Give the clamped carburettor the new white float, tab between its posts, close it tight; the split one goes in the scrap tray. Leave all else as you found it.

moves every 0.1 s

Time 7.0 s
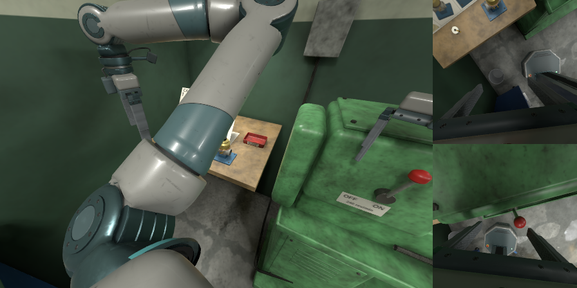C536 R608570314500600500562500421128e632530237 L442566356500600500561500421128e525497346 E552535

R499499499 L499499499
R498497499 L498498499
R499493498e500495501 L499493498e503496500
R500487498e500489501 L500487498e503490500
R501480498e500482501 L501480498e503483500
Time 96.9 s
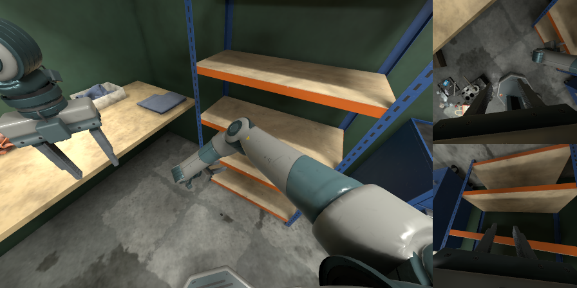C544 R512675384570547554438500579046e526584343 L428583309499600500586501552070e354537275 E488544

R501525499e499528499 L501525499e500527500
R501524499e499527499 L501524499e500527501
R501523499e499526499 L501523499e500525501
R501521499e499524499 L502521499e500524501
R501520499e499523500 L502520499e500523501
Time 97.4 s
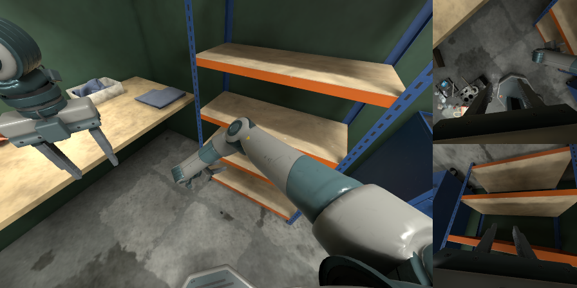C544 R512675384570547554438500579046e527585343 L427583309499600500586501552070e354538275 E488544

R501522500e498525499 L502523499e500525501
R501522500e498525499 L501522499e500524500
R501523499e498525499 L501523499e500525500
R501523499e499525499 L501522499e500525500
R501523499e499526499 L501523499e500525501
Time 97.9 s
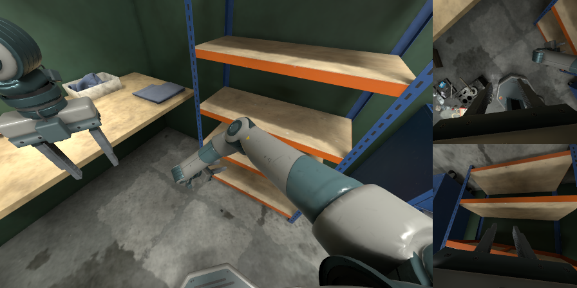C544 R512675384570547554438500579046e526585343 L427583309499600500586501552070e354538275 E488544

R501521500e499524499 L501521499e500523501
R501519500e499522499 L501519499e500522501
R501518500e499521500 L502518499e500521501
R501519499e499522500 L502519499e501522501
R501522499e499525500 L502522499e500524500
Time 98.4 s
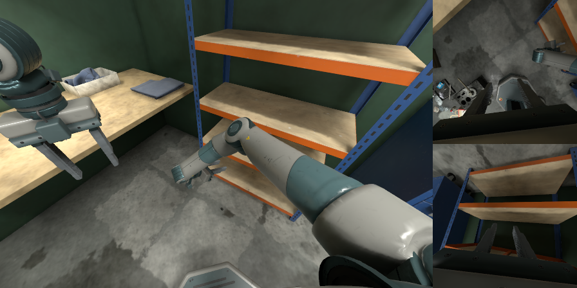C544 R512675385570547554438500579046e526584343 L428583309499600500586501552070e354537275 E488544

R501524499e499527499 L501524499e500526500
R501523499e499526499 L501523499e500526500
R501522499e498525499 L501522499e500525501
R501521500e498524499 L501521499e500524501
R500521500e498524499 L501521499e500523501
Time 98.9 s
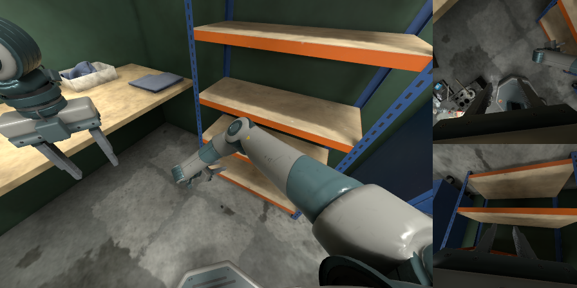C544 R512675384570547554438500579046e526584343 L427583309499600500586501552070e354537275 E488544

R500521499e498524499 L501521500e500523500
R500522499e499525499 L501522500e500524500
R501522499e499524500 L501521499e500524501
R501522500e499525500 L501522499e500525501
R501522500e499525500 L501522499e500525501
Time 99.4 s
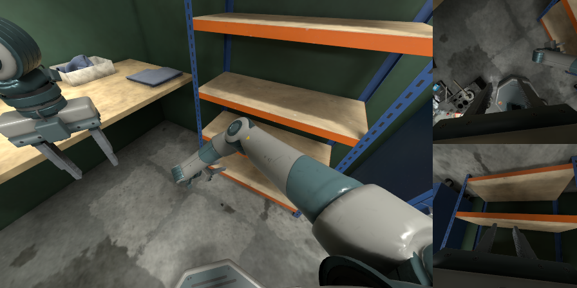C544 R512675384570547554438500579046e526584343 L427583309499600500586501552070e354537275 E488544

R501522500e499525499 L501522499e500525501
R501520499e499523499 L501520499e500522501
R501518499e499521500 L502518499e500520501
R501515499e500518501 L502514499e501518500
R501511500e500514501 L501510500e501515500
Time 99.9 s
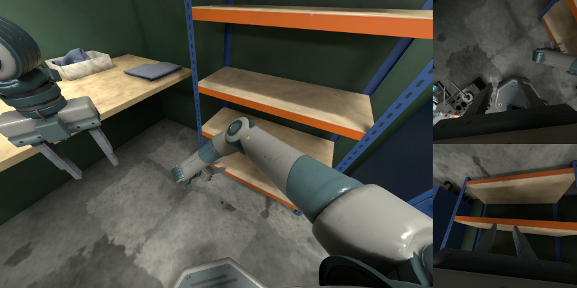C544 R512674384570547554438500579046e526584343 L428582309499600500586501552070e354536275 E488544

R501506500e500510501 L501506500e501510500
hold
hold
hold
hold
R500500499 L501500499
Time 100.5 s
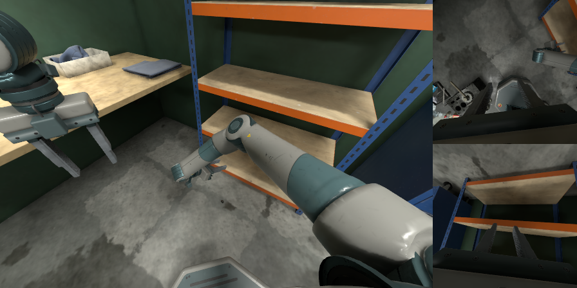C544 R512672385570547554438500579046e527582344 L427581310499600500586501552070e354535275 E488544

R500502499 L501502499
R500505499e498508499 L501505499e500508501
R501509499e499512499 L501509499e500512501
R501514500e499516499 L501513499e500516501
R501517500e499520499 L501517500e500519501
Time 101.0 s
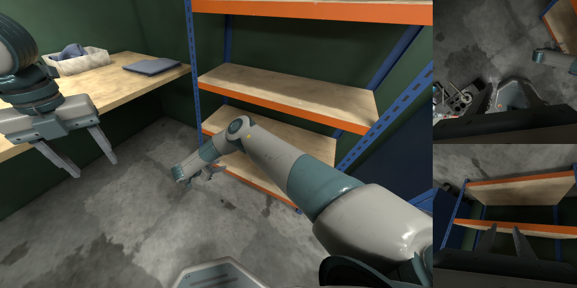C544 R512673385570547554438500579046e527583344 L427581309499600500586501552070e354536275 E488544

R501521500e498523499 L501521500e500523501
R501525499e498527499 L501524500e500526500
R501528499e498530498 L501528499e500529500
R501528499e498531498 L501528499e499529500
R500526500e499528498 L501526499e500527500
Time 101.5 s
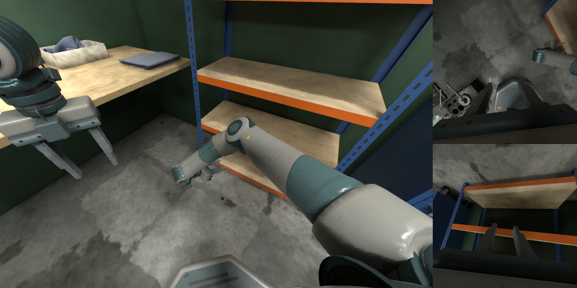C544 R512674385570547554438500579046e526583343 L427583310499600500586501552070e354535275 E488544

R500525500e499527499 L501525499e500527500
R500526499e499528499 L501526499e500528501
R501524499e499527499 L501524499e500527501
R501522499e499525499 L501522500e500524501
R501519500e499522500 L501519499e500522500
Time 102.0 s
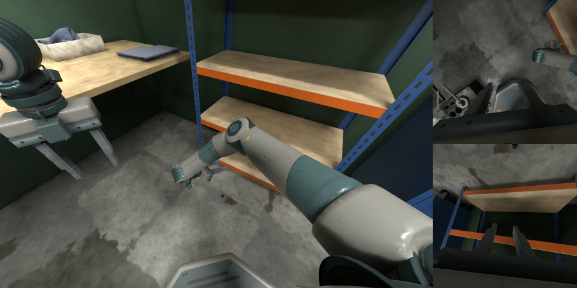C544 R512675384570547554438500579046e526583343 L427583310499600500586501552070e354536275 E488544

R501521500e499524500 L501521499e500524500
R500524500e499526499 L501524499e500526500
R500525500e499527499 L501524500e500526501
R500524499e499527499 L501524500e500526501
R501523499e499526499 L501523499e500525501
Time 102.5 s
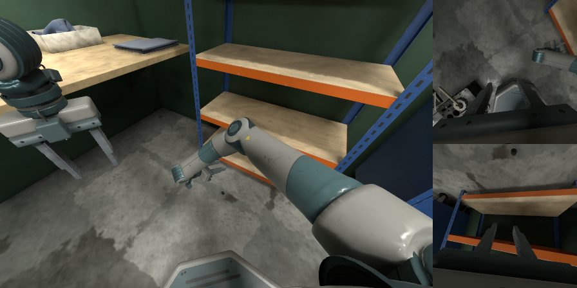C544 R512675385570547554438500579046e526583343 L427583310499600500586501552070e354536276 E488544

R501521499e499524499 L501521499e500524500
R501520500e499522500 L501520499e500522500
R500520500e499523500 L501520500e500523500
R500522500e499525500 L501522500e500525500
R501525500e499528499 L501525500e500527501
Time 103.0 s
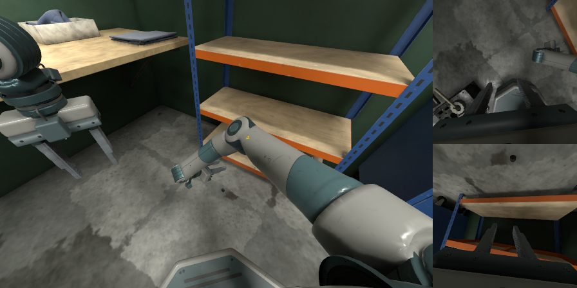C544 R512674385570547554438500579046e526583343 L427583310499600500586501552070e354535276 E488544

R501524500e499527499 L501524499e500526500
R501523500e499526499 L501523499e500525500
R500523499e499526499 L501523499e500525500
R500523499e499526499 L500523499e500526500
R500524499e499526499 L500523500e500526500
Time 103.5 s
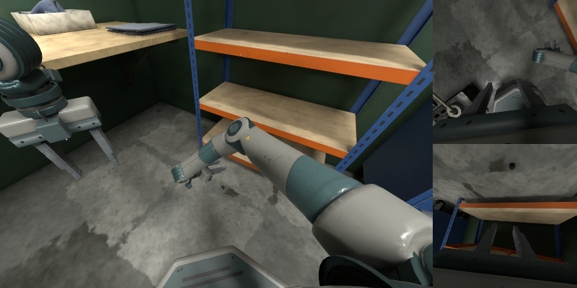C544 R512675385570547554438500579046e526583343 L427583310499600500586501552070e354536276 E488544

R500523500e499526499 L501523500e500526500
R501523500e499526500 L501523500e500525501
R501523500e499525500 L501523499e500525501
R501523500e499525500 L501522499e500525500
R500524500e499527500 L501524499e500526500
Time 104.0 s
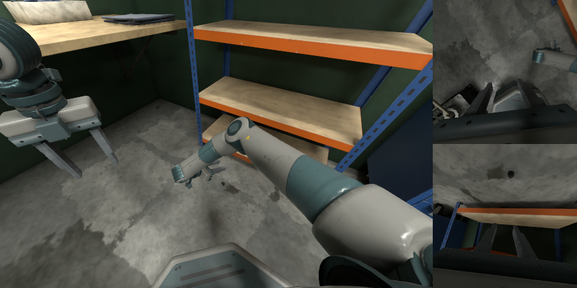C544 R512674385570547554438500579046e526583343 L427583310499600500586501552070e354535276 E488544

R500526500e499529499 L501526500e500528500
R500525499e500528499 L501525500e500528501
R501524499e499527499 L501524500e500527501
R501523500e499526499 L500523499e500526500
R500522500e499525499 L500522499e500524500
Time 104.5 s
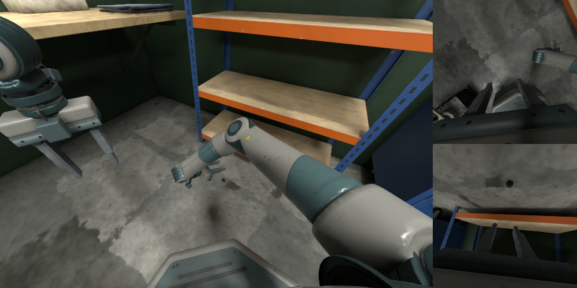C544 R512675385570547554438500579046e526583343 L427583310499600500586501552070e354536276 E488544

R500522500e499524499 L500521499e500523500
R500521500e499524499 L501521500e500522500
R500521500e499523500 L501521500e500523500
R500523500e499525500 L501523500e500525500
R500525500e499528500 L501525499e500528501
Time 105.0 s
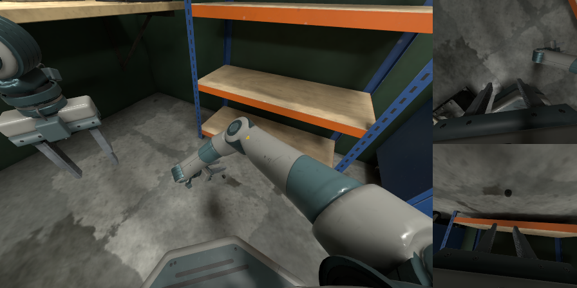C544 R512674385570547554438500579046e526583344 L427583310499600500586501552070e354535276 E488544

R501525499e500528499 L501525499e500528501
R501523499e500526499 L501523499e500525501
R500519500e500522500 L500519500e500522500
R500516500e500520501 L500516500e501520500
R500512500e500516502 L500512500e501517500
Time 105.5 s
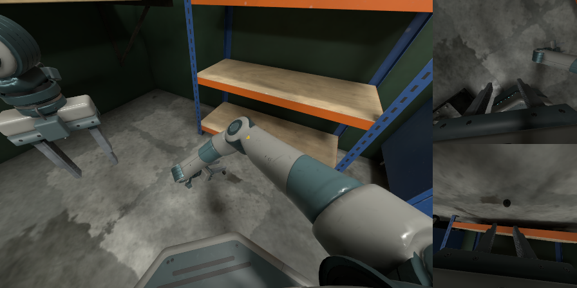C544 R512674385570547554438500579046e526583344 L427582310499600500586501552070e354535276 E488544

R500508500e500512501 L501508500
R500504500 L501504499
hold
hold
hold
hold
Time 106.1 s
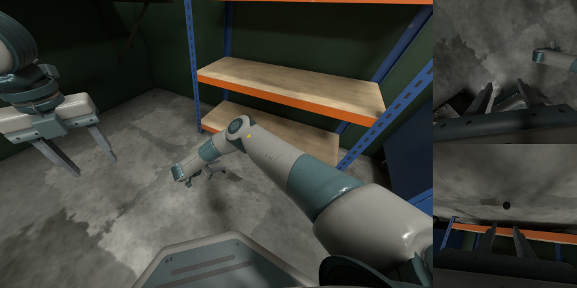C544 R512673385570547554438500579046e526583344 L427581310499600500586501552070e354536276 E488544

R502511501502497501500e505513498
R504523501503495502500e511525496
R507534501502495501500e510532493
R507537501500496500500e508536490
R508532503499497499500e508534490
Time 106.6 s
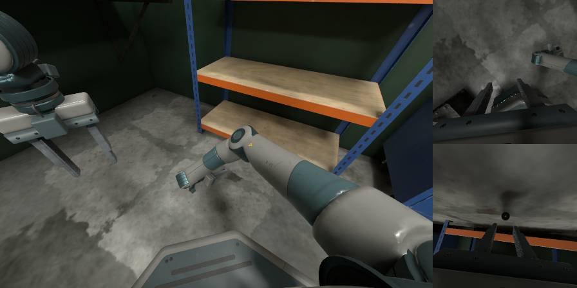C544 R513682385566546559435498576046e529592342 L427581310499600500586501552070e354536276 E488544

R508525504
R507519505
R506515505
R504510504
hold
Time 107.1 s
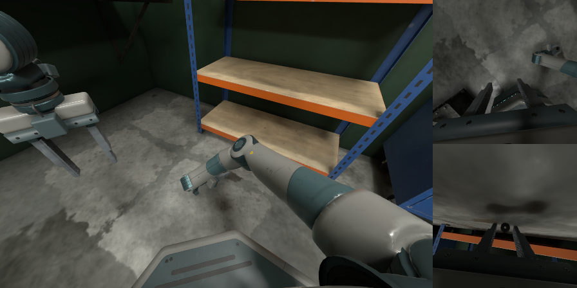C544 R516691387566546559433499575046e531600339 L427581310499600500586501552070e354535276 E488544

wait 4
R499499500
hold
hold
R499500500
hold
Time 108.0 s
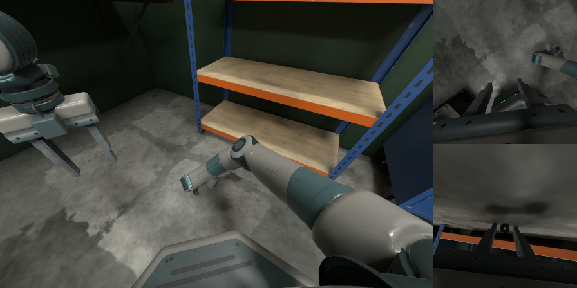C544 R516692388566546559433499575046e531600339 L427581310499600500586501552070e354535276 E488544

hold
hold
R500499500500500500471
hold
hold
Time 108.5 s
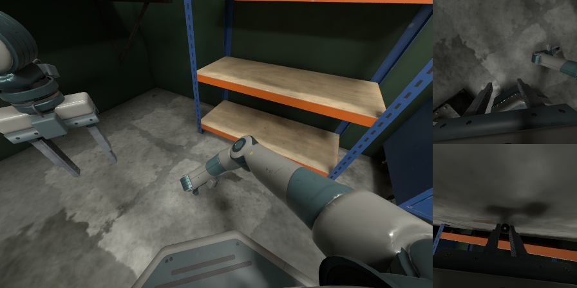C544 R516692388566546559433499574024e531600339 L427581310499600500586501552070e354535276 E488544

hold
R500497500
R500492500500500500491
R500489498498500502500
R498487495495500506500
R496488492490500510500
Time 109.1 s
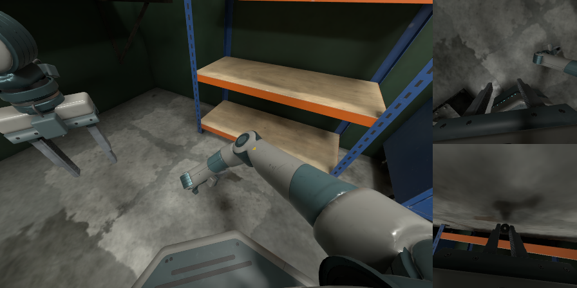C544 R515688386564551558433499574024e533597341 L427581310499600500586501552070e354535276 E488544

R495491489487501515500
R494495486483501518500
R493498483481500521500
R491500482479500524500
R490501480478500526500
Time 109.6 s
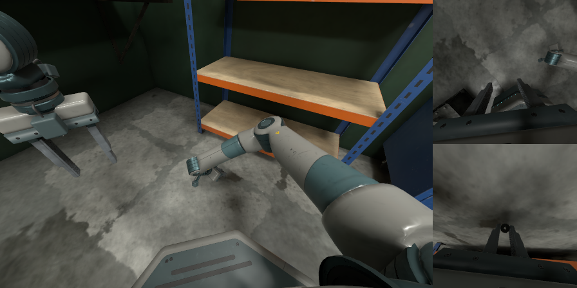C544 R513687381547577543433500574024e551586349 L427581310499600500586501552070e354535276 E488544

R490501479476500527500
R490501478476500527500
R490501479476500527500e556498497
R490502479477500527500e552503493
R491501481479500525500
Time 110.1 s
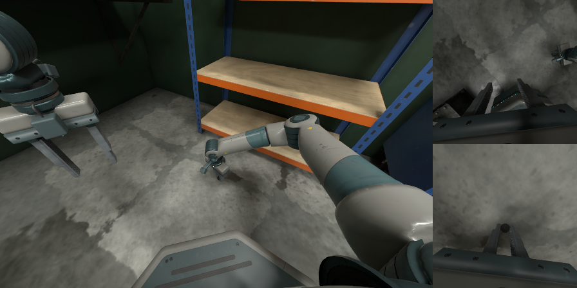C544 R508688370509599507433500574024e575584349 L427581310499600500586501552070e354536276 E488544

R491501483481500523500
R492501486483500520500
R494503488486500517500
R496505492490500512500
R498508495 L500499500
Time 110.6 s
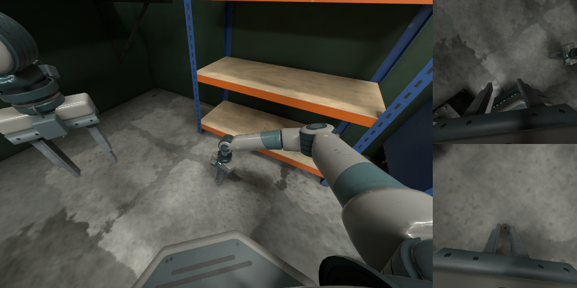C544 R505690365483598486433499574024e588589345 L427581310499600500586501552070e354536276 E488544

R499510498
R500511499
R500509499
R500506499
R501503500
